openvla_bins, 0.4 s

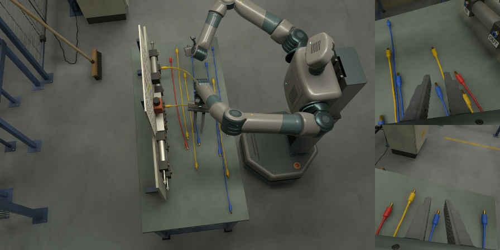R 23 -488 2073, -17 -37 91, 97 -23 9, 26. L 59 31 1859, -6 92 39, -99 -9 6, 26. Base. Camera 2715, -4 -38 -93

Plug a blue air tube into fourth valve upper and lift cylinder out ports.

131 143 166 126 139 153 53 131 144 165 127 119 103 53 128 128 128
